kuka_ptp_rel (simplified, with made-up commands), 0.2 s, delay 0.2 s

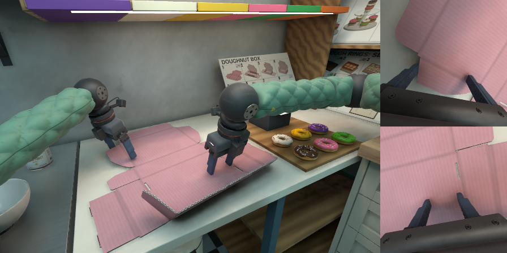R joints 78 39 -82 129 -113 95 -95, 614 -56 17, 27 1 -96, 5 -100 0, 60. L joints 72 39 -68 92 83 -88 -20, 864 160 23, 5 -24 -97, -94 -34 4, 110. Torso joints 575. Base. Camera 245 259 354, 79 -47 -40, -53 -85 -4

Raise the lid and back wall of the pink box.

L: PTP_REL {A1 -1.81, A2 1.16, A3 2.11, A4 0.93, A5 1.25, A6 3.71, A7 -1.04}
